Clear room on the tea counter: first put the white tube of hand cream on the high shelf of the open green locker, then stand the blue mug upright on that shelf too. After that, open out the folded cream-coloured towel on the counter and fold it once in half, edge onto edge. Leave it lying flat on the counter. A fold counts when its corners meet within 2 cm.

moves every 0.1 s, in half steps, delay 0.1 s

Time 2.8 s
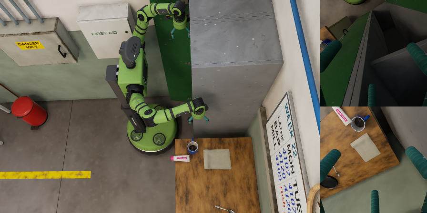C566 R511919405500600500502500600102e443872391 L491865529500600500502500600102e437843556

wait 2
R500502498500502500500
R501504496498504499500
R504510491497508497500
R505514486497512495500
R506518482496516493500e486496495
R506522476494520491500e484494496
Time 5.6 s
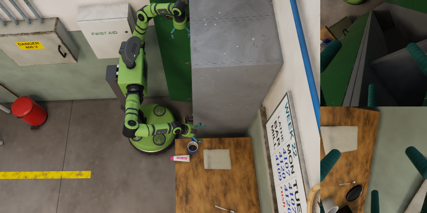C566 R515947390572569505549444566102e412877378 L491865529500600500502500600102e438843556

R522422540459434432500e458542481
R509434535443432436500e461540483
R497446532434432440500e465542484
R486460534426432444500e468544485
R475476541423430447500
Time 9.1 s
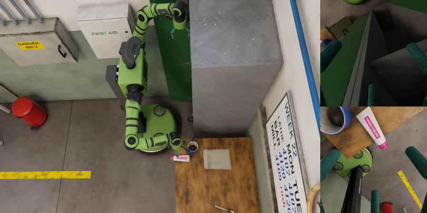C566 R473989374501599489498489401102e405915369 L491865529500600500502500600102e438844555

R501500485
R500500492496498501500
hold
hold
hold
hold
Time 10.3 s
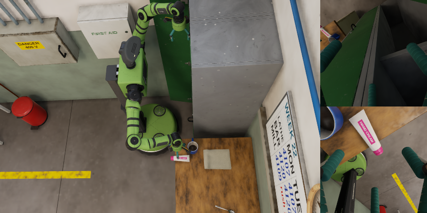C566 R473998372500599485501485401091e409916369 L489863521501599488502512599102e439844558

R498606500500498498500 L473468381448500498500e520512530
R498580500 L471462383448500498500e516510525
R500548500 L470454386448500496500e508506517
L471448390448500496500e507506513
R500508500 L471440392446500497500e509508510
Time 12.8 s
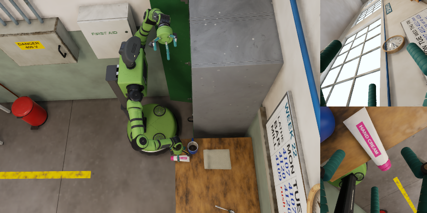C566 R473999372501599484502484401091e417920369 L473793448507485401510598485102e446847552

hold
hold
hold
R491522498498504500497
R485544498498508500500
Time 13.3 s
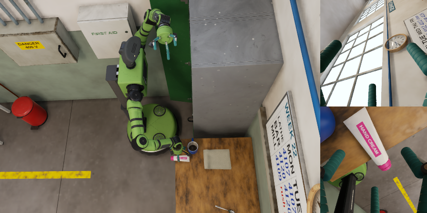C566 R473999372501599484502484401091e417920369 L474792448507483402510598483102e447848552

R481566497
R484574494500508500500e537522507
R489572497
R495562495
R498542499
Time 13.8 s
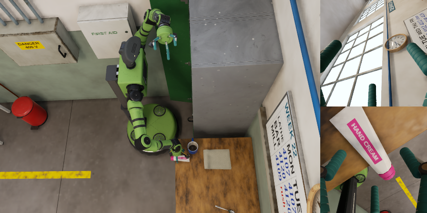C566 R470999371499599484497484401088e422923370 L474792448507483402509598483102e447847552

hold
hold
R500502500
hold
hold
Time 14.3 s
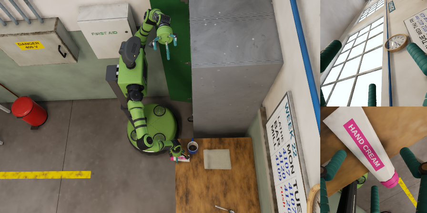C566 R469999371499599484497484401088e425925371 L473792448507483402510598483102e447847552

hold
R500506500
R500510500
R500514500
R500516500
R500516500
R500516500
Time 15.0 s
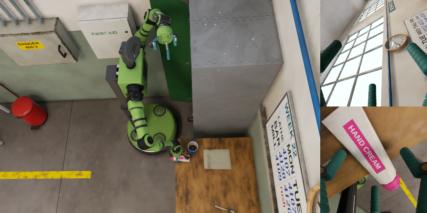C566 R470999371500599484497484401088e426926372 L474792448507483402510598483102e447847552

R500516500
R500516500
R500516500
R498500500
R498498499
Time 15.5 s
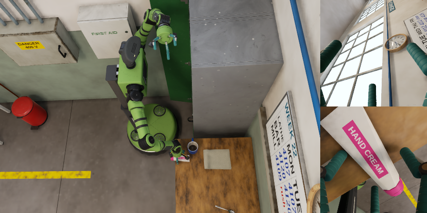C566 R470999371500599484497484401089e428928372 L473792448507483402510598483102e447847552

hold
hold
hold
hold
R500496500500500500481
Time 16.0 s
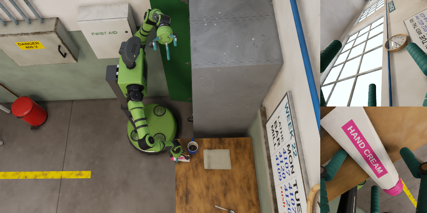C566 R470999371500599484497484401088e427927372 L474792448507483402510598483102e447848552

R500492498500500500461
R500490498
R497492497499500502460
R495498497499500502472
hold
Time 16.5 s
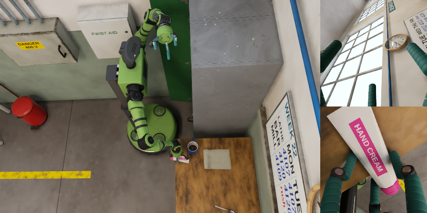C566 R470999371500599484497484401057e426927372 L474792448507482402510598483102e447847552

hold
hold
hold
hold
hold
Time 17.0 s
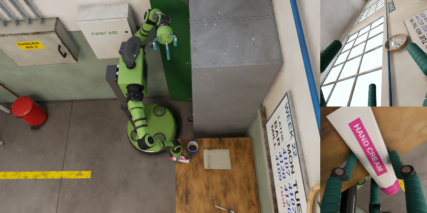C566 R470999371499599484497484401056e426927372 L474792448507483402509598483102e447847552

R500480500500494500500
R500458498500490500500
R500426498500480500500
R499402496500474500500
R499380496500468500500
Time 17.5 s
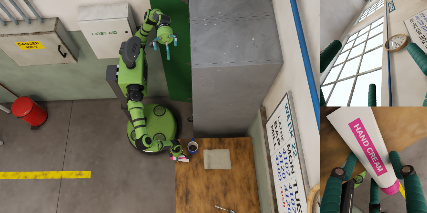C566 R470999371501599484503484401056e423924371 L474792448507483402509598483102e447847552

R499370496500466500500
R499372496500466500500
R501380496500468502500
R501402496500474502500
R501426498500480502500
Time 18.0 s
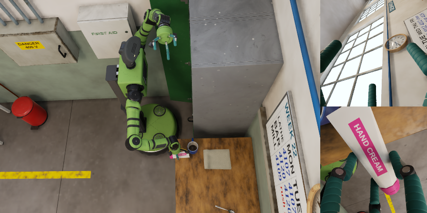C566 R470999370504599484525484404056e409916369 L473792448507483402510598483102e447848552

R500456500
R500478500500494500500
hold
hold
hold
R501488504499492496500
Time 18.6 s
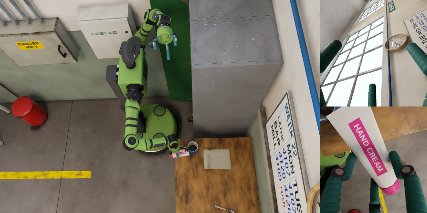C566 R470999370505599485531484406056e404915369 L474792448507483402509598483102e447847552

R500472510499482494500
R502452518498470490500
R502436524499460486500e446492505
R503428528498454484500e440496509
R504422532498450482500
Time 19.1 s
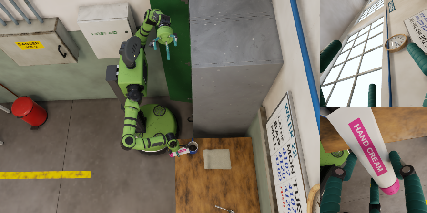C566 R470994372511598485542482411056e399913369 L474792448507483402509598483102e447847552

R504422532498450482500
R504422532498448482500
R504422532498448482500
R504422532498448482500
R504420534498448482500
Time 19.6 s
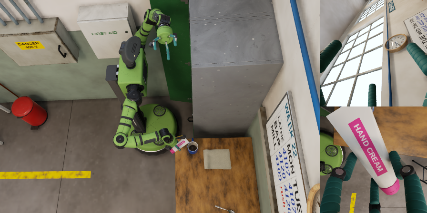C566 R471979378527596490567474430056e387912372 L474792448507483402510598483102e447847552

R502420534498448482500e459506516
R502420534498448482500
R502420533498450482500
R502420533498450482500
R502420533496448483500
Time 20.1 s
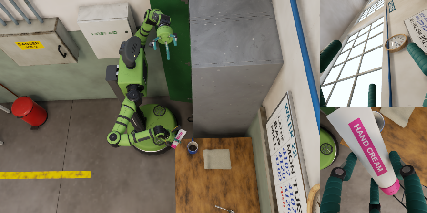C566 R471964384540592500583464457056e379913375 L474792448507482402510598483102e447848552

R502422533496448483500
R502420534498448482500e495516503
R502422534498448484500
R502420534498448482500
R502420534498448482500
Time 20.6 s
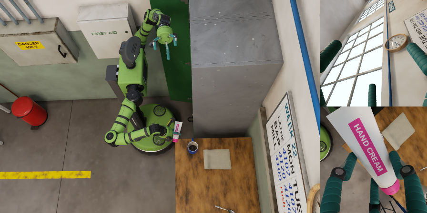C566 R471949391548587513588453487056e376915376 L474792448507483402510598483102e447848552

R502420534498448482500
R502420534498448482500
R500420535498448482500
R500420533498448482500
R500420535498448482500
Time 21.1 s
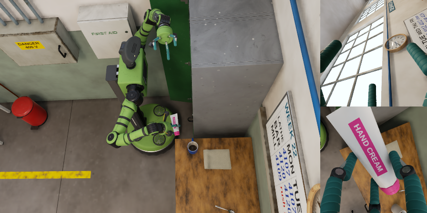C566 R472933397551581529581443518056e380916374 L474792448507483402510598483102e447848552

R500420533498448482500
R500420535498450482500e555498482
R499420537498450482500
R500418543498450482500
R499416554500448482500
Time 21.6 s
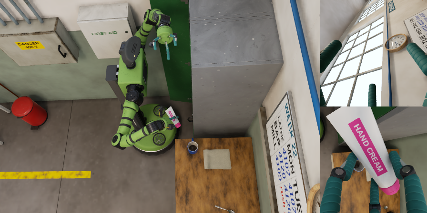C566 R472918404547576545563435544056e389916371 L474792448507483402510598483102e447848551

R500412568500448482500
R501410588502450481500
R502408607503456481500
R502414625506462482500
R501420638510470481500
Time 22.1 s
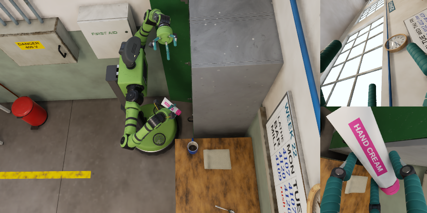C566 R472901417539571559537429561056e404912369 L474792448507483402510598483102e447848551

R501430646511478485500
R501438648513484486500e581456513
R502446650514490490500e580452517
R502452652514494490500
R503456656515498492500
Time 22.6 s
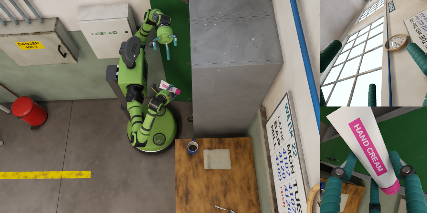C566 R472887444536563569520423561056e421904370 L474792448507483402510598483102e447847552

R505458655517500492500
R508460657517502492500
R512462656517506492500e587428561
R518468656515508492500e584420572
R524472657515512492500e578414584
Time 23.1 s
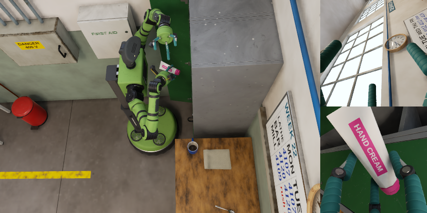C566 R473880474539555574516417554056e439892379 L474792448507483402509598483102e447847552

R530478655514516490500e573412595
R536482654514518490500e563412606
R544488652512522491500
R549492651512526491500
R553494650512528491500
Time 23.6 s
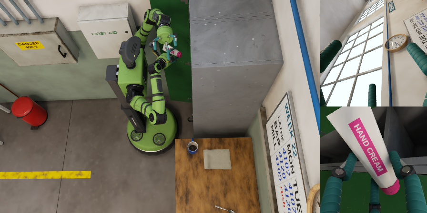C566 R479875504548547574517412545056e453875397 L474792448507483402510598483102e447847552

R559496648512530489500
R571498639512534489500
R587500627510538489500
R612502602510544491500
R632502577508550492500e513484635
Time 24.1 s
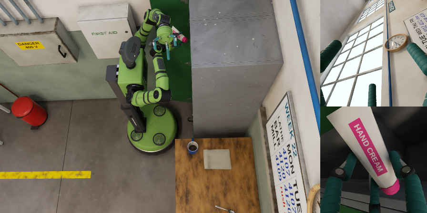C566 R490875532565540565520409536056e461862426 L474792448507483402510598483102e447848552

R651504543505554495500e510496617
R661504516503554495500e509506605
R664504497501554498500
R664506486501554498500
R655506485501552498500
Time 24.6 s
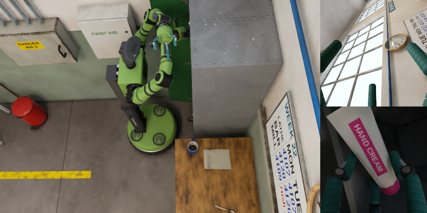C566 R517876542583537542528407526056e463861449 L474792448507483402510598483102e447847552

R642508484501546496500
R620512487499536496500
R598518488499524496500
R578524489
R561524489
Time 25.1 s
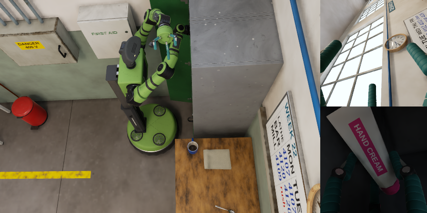C566 R542878541592536517533407517056e465869467 L474792448507483402509598483102e447847552

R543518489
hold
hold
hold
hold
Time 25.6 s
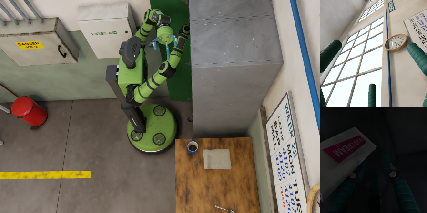C566 R550882540592535515533407516029e467873470 L474792448507483402509598483102e447847552

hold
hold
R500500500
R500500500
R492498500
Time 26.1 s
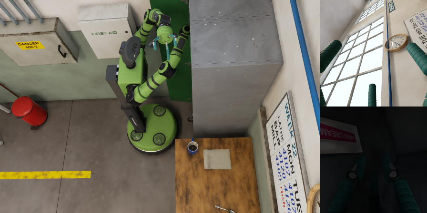C566 R551882540592535515533407516029e467873470 L474792448507483402509598483102e447847552

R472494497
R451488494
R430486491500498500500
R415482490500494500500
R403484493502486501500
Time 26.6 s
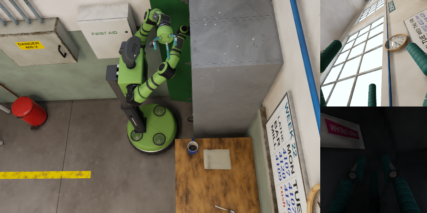C566 R545880539593535515532407516029e466870466 L474792448507482402509598483102e447847552

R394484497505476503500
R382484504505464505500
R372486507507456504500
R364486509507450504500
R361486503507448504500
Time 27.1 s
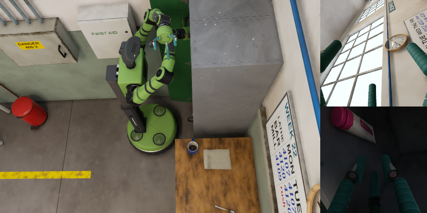C566 R524877539588535531531407519029e464863452 L474792448507482402510598483102e447848552

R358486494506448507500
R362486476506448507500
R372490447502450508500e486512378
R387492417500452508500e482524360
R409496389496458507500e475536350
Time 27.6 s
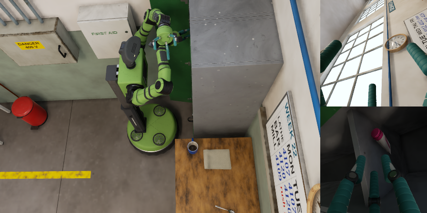C566 R498875537572536559527407524029e463862433 L473792448507482402510598483102e447848552

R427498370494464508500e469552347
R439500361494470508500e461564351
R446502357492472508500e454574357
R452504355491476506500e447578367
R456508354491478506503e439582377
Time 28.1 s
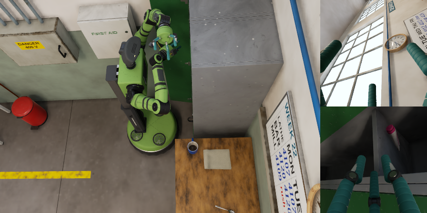C566 R483874513554541573524409533029e457871405 L474792448507483402509598483102e447848552

R461510351491484506500e429584388
R467514350493488506516e419586398
R473516348493492506500e412584410
R479518347493498506515e404580421
R485522347493502506500
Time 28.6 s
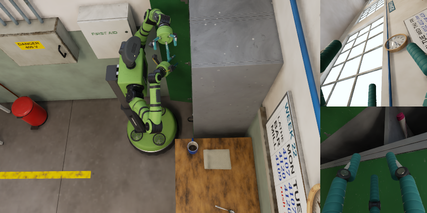C566 R476876484545546576523411540046e443887382 L474792448507483402510598483102e447848552

R489524348493506506514
R493526347495510503500
R495530347495512503514
R497534346497512503500
R500542348497512503514
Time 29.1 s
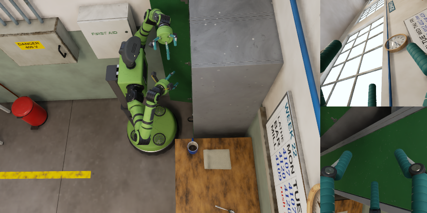C566 R474880455547550573527413542080e423902371 L474792448507483402510598483102e447847552

R502550351498514500500
R504560357500514498510
R505570363501516496500e386552507 Le500500500
R507580369505514495500
R510588374506516492500
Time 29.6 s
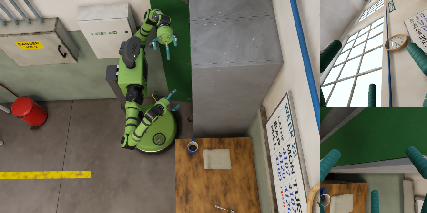C566 R475890427553550568531414540102e401912369 L474792448507483402510598483102e447847552

R514598381508514492500
R516606389510516489500
R516614397512514489500
R518620405511514487500e443542526
R517624411513514486500e455548526
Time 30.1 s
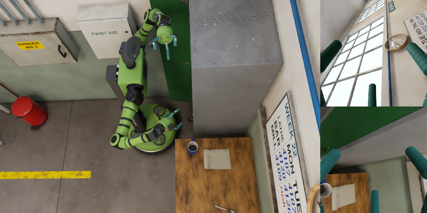C566 R478908405562542566528409531102e383921373 L474792448507483402509598483102e447847552

R518624415513514485500
R520626415513516485500
R520626415513516485500
R520626415513514486500e507554511
R517622420513514486500e521572511
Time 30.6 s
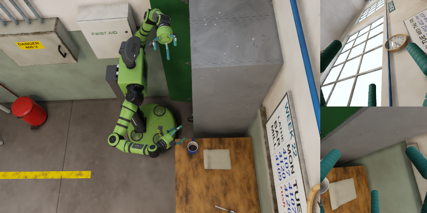C566 R481932388572529563521404520102e377930377 L474792448507483402510598483102e447847552

R517610428512512489500e532586515
R513588443510510489500e533582517
R511564460e531566515
R507538480503504497500
R504518491
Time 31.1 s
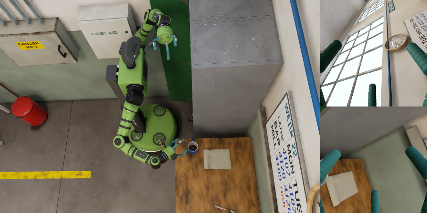C566 R484952374578518560514402511102e382944380 L474792448507483402509598483102e447848552

hold
hold
hold
hold
L500502498
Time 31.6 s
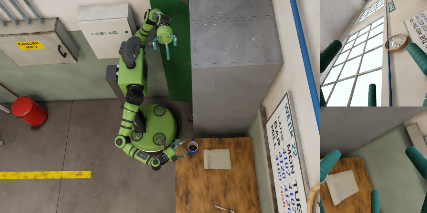C566 R485954373579517559514402510102e383946381 L474792448507483402510598483102e447848552

R500506500e500508500 L500508500e500506500
R500516500e500518500 L500518500e500516500
R500530500e500530500 L500530502e500530500
R500544500e500544500 L500542500e500544500
R500556500e500554500 L500554500e500552502
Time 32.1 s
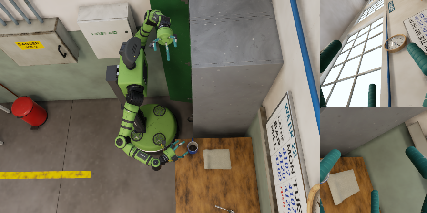C566 R485957373579518559514402510102e383948381 L473795448507483402510598483102e447849552

R500568500e500560502 L502566500e504560507
R500572500e500562502 L502570500e505562511
R500568500e500560502 L500568500e504560507
R500562500e500560500 L500564500e501558504
R500558500e500558500 L498560500e500558502
